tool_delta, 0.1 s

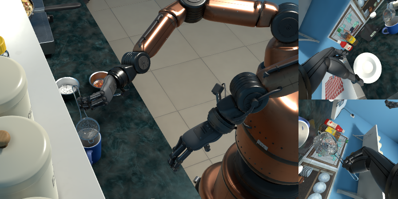R -130 872 785, -92 29 -27, 18 -28 -94, 0, tips 13 36 103, 17 47 105, 4 45 104, -10 43 102. L 154 785 562, 0 100 0, 91 0 42, 81, tips 13 10 103, 18 -89 104, 3 -89 105, -11 -90 102. Camera 1924, 5 73 68, 100 -7 0

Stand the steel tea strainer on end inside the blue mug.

R502494499500500499500t498512495i500487495m500496498r500498499 L500500500
